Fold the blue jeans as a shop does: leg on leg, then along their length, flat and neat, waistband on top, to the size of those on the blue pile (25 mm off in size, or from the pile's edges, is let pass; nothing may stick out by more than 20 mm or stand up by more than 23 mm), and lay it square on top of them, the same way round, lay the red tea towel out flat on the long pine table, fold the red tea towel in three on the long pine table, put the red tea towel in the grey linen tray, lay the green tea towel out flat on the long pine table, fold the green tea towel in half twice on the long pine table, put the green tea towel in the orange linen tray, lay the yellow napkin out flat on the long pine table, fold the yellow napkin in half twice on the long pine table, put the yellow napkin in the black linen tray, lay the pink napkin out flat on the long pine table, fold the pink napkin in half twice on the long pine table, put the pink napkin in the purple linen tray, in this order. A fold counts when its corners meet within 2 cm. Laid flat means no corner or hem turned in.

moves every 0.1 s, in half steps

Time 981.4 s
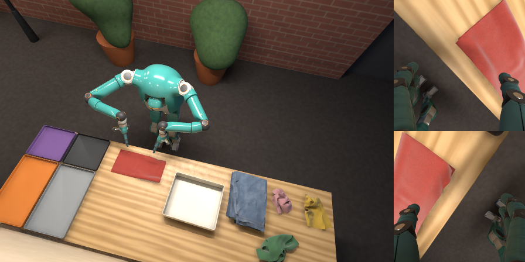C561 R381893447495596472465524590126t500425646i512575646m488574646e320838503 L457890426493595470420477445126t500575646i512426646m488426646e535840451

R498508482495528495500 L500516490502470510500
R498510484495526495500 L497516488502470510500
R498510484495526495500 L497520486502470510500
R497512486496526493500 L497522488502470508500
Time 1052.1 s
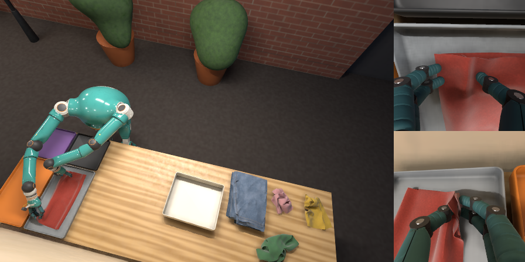C561 R253909301511572431402519505000t500489647i512507647m488505648e232865415 L275914377500600500596500474046t500532644i512467646m488471645e339857417

Lt500479495i500518497m500517497
Lt500490498i500511499m500510499
Lt500498502i500505501m500505501
Lt500502503i500501502m500501502
Lt500503503
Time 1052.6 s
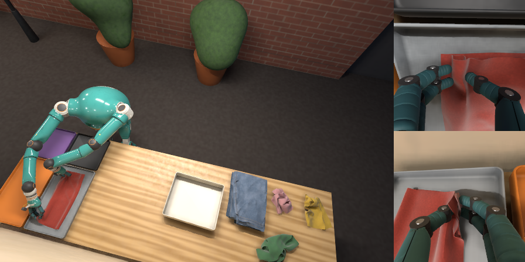C561 R253909301511571431402519505000t500489647i512507647m488505648e232865415 L275914377500600500596500474020t500519643i512480645m488483645e339857417

Lm500500501
Li500500501m500500501
Lt500501501
Lt500502501i500499501m500499501
hold
hold
L500504500
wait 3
L496502501t500505501i500495501m500494501
L492502501t500511501i500489501m500486501
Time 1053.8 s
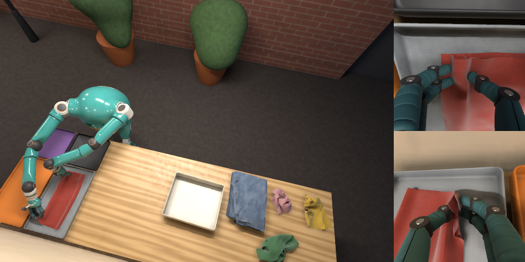C561 R253909301511572431402519505000t500489647i512507647m488505648e232865415 L275914377500600500596500474024t500522645i512480646m488483646e338856417

L490504501t500513501i500486501m500483501
L490502503t500512500i500486501m500485500
Lt500509500i500488501m500488500
Lt500507499i500491500m500492499
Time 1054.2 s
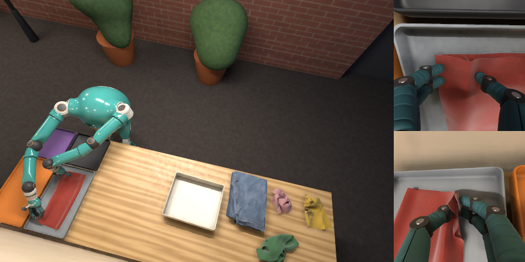C561 R253909301511572431402519505000t500489647i512507647m488505648e232865415 L273914378500600500596500474052t500535646i512467647m488466647e336856418

Li500494500m500498500
L498502500t500503500
Lt500496500i500504500m500504500
Lt500488499i500510499m500508499
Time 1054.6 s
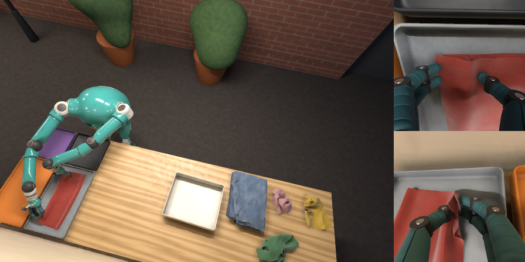C561 R253909301511571431402519505000t500489647i512507647m488505648e232865415 L273914378500600500596500474058t500538645i512463647m488464646e336856419

Lt500481497i500515498m500513498
Lt500483497i500514498m500512498
Lt500491498m500508499
Lt500498500i500505500m500504500
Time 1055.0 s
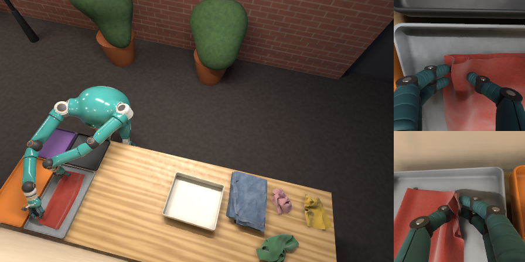C561 R253909301511572431402519505000t500489647i512507647m488505648e232865415 L273914378500600500596500474026t500520642i512478645m488477645e336856419

Lm500502501
Lt500501502i500501501
Lt500502502i500499501m500500501
hold
Li500500501
hold
Lt500501501
Li500499500
Lt500502501m500499501
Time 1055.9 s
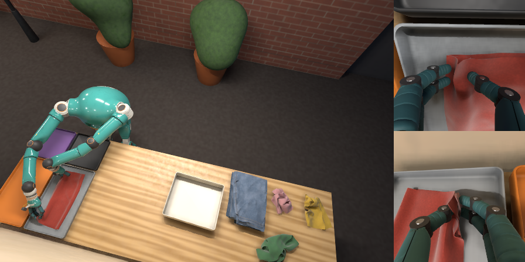C561 R253909301511571431402519505000t500489647i512507647m488505648e232865415 L273914378500600500596500474026t500522645i512479646m488478646e336856419

L496502501t500508501i500492501m500493501
L494502501t500516501i500484501m500485501
L494502501t500519500i500482500m500483500
L496500499t500517500i500484499m500487500
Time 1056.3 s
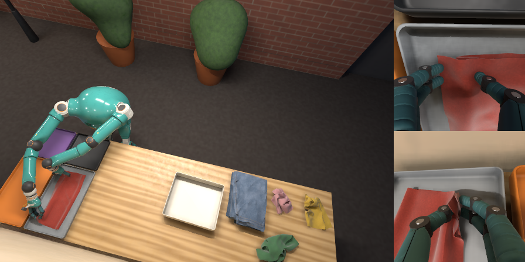C561 R253909301511571431402519505000t500489647i512507647m488505648e232865415 L272914378500600500596500474055t500536645i512464647m488464647e334856420

L498494498t500513500i500488499
L498488500t500509500i500495500
L500478500t500501500i500499500
L500472500t500497500i500502500
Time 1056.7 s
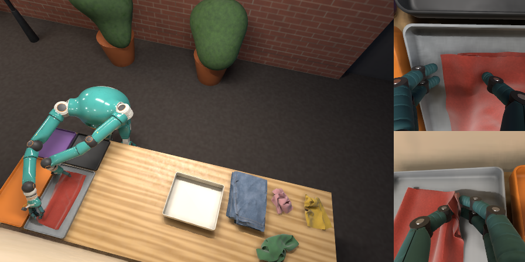C561 R253909301511572431402519505000t500489647i512507647m488505648e232865415 L272911378500600499596500474070t500545645i512457646m488460647e333854420

L502468502
L505468503
L505466505
L503472506
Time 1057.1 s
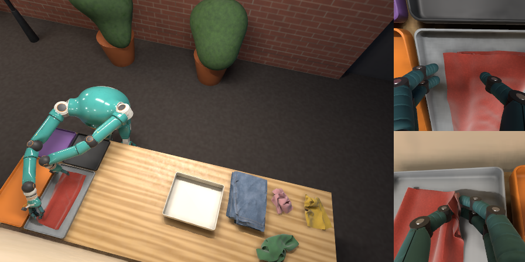C561 R253909301511571431402519505000t500489647i512507647m488505648e232865415 L272903379500600499596500474067t500543646i512458646m488460647e335851419

L503486504
hold
hold
hold
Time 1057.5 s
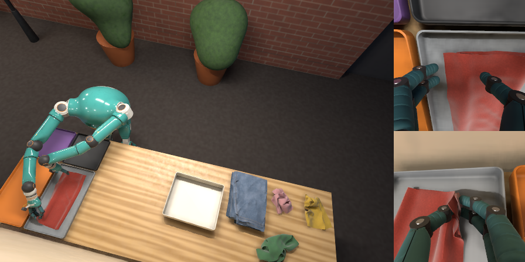C561 R253909301511572431402519505000t500489647i512507647m488505648e232865415 L273903379500600499596500474067t500543646i512458646m488460647e336850418

L510494503500502500500
L525484505498506500500
L541474507496510501500
L554468511496514501500
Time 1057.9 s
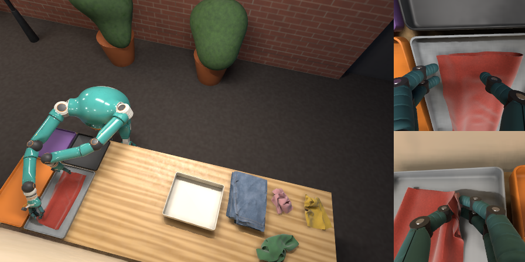C561 R253909301511571431402519505000t500489647i512507647m488505648e232865415 L279898380500600497595499468067t500543646i512458646m488460647e345849413

L568464511494518501500
L576460510494522501500
L573460506494524501500
L567462503494524499500
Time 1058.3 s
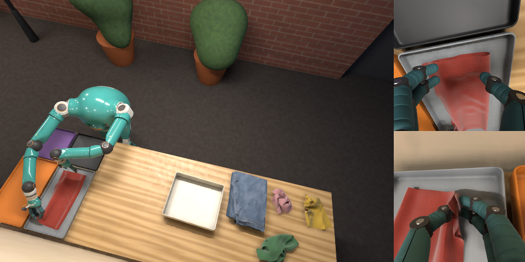C561 R253909301511571431402519505000t500489647i512507647m488505648e232865415 L295890382498600492588498453067t500543646i512458646m488460647e365847406

L563466504494528499500
L561468506492532499500
L561470504492532499500
L559470504494532499500e571470502
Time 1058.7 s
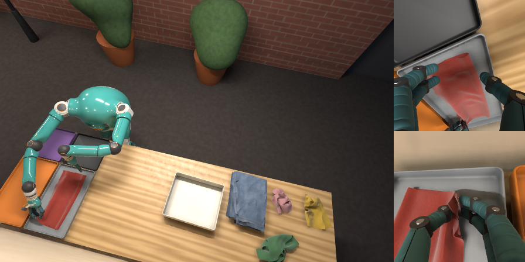C561 R253909301511571431402519505000t500489647i512507647m488505648e232865415 L308883383496599486575494434067t500543646i512458646m488460647e380844404

L557470504494532499500e567468505
L555470503494534499500e564476508
R500504500 L553476501494534499500e562492508
L550476499492532501500
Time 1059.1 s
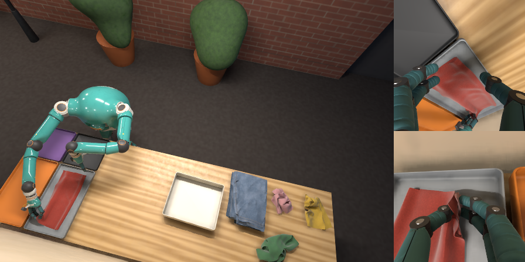C561 R253909301511571431402519505000t500489647i512507647m488505648e233864415 L320877383492598482557490418067t500543646i512458646m488460647e394839405

L548486499494532499500
L542482498492532499500
L538488499494528499500
L534492499494524501500
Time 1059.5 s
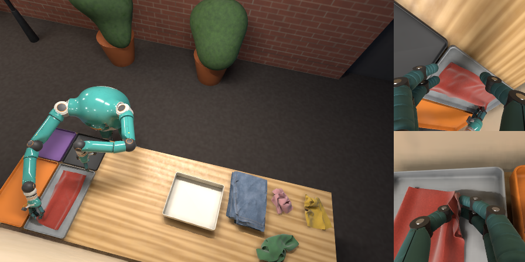C561 R253909301511571431402519505000t500489647i512507647m488505648e233865415 L329874383488597479537485408067t500543646i512458646m488460647e405839408

L524498501496518501500
L516500500498512500500
hold
L502500500
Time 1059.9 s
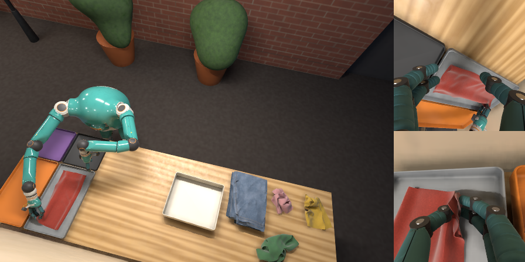C561 R253909301511572431402519505000t500489647i512507647m488505648e233865415 L332874383486597478530483406067t500543646i512458646m488460647e410840409

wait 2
R498500500500502502500t500516492i500489494m500488494
R498502498501504504500t500504496i500500497m500500497
R498502498503506506500t500490499i500513499m500514499
R498502498503506508500t500485499i500517499m500518499
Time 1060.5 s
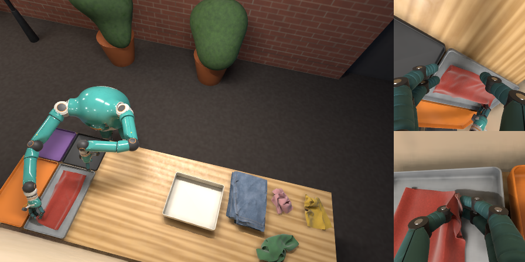C561 R252910301507572431402517508003t500489645i512510646m488508646e234864414 L332874383486597478530483406067t500543646i512458646m488460647e410840409

R496502499503508510500t500484500i500517500m500518500
R494504499504510512500t500491500i500509500m500510500
R496502499502512512500t500497500
R496502501502512512500
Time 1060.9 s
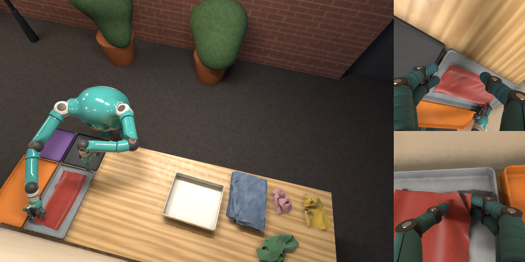C561 R251910300496574433402509515034t500474645i512525646m488525646e237863413 L332874383486597478530483406067t500543646i512458646m488460647e410840409

R496502501504512512500
R494500501504512512500
R494500501504510512500
R494502503504510514500
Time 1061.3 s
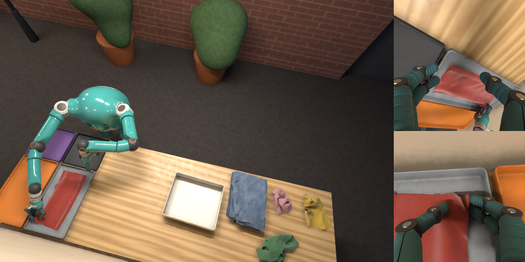C561 R250910301484575435403500523034t500474645i512525646m488525646e241862411 L332874383486597478530483406067t500543646i512458646m488460647e410840409

R494502503502512514500
R494500503502512512500
R494502503504512512500
R492502503504512512500
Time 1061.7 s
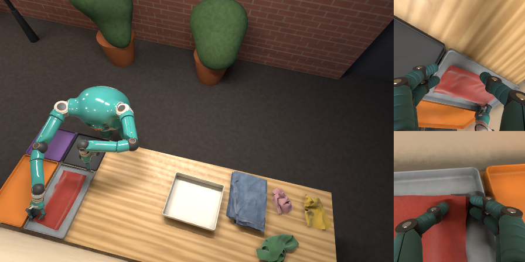C561 R248911301472574439406490532034t500474645i512525646m488525646e246861410 L332874383486597478530483406067t500543646i512458646m488460647e410840409

R495502505504510512500
R492500503502510512500
R490500503502512514500
R488500504504512514500
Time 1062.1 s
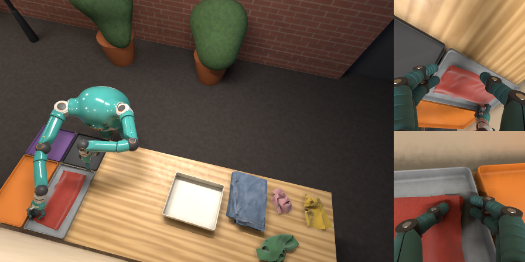C561 R246911302460572443410481539034t500474645i512525646m488524646e252861408 L332874383486597478530483406067t500543646i512458646m488460647e410840409

R487500506504512512500
R485498506502512512500i500500501m500501501
R484498504502510512500
R487496506504510512500
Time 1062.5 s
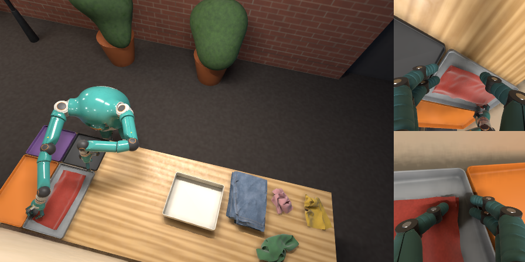C561 R242910303450569448415473546034t500474645i512525647m488524647e261862407 L332874383486597478530483406067t500543646i512458646m488460647e410840409

R487490508
R487482510
R482470515500498498500
R488462516499494494500m500501500
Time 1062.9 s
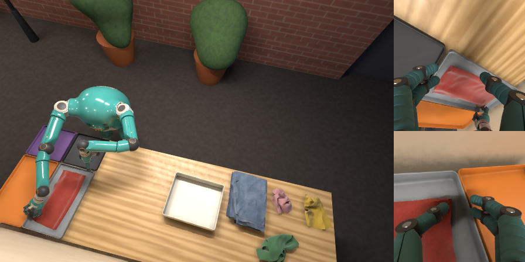C561 R239906306447568450417470547034t500474645i512525647m488524647e255859408 L332874383486597478530483406067t500543646i512458646m488460647e410840409

R496458517497492490500
R504462514496490488500
R506466513498488488500
R510470513498488486500
